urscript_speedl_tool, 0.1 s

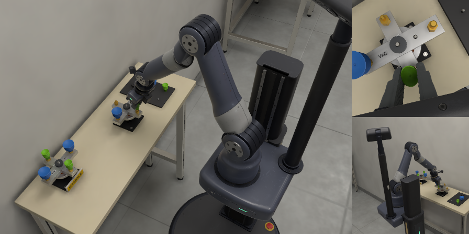R -160 1082 1046, -27 93 24, 63 -2 77, 21. Base. Camera 2062, 0 74 67, 100 0 0

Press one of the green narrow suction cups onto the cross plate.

speedl(in_tool([-0.015, -0.004, 0.052, 0.00, 0.00, 0.00]), a=5)
rq_move(215)
set_base([0.000, 0.000, 0.00])
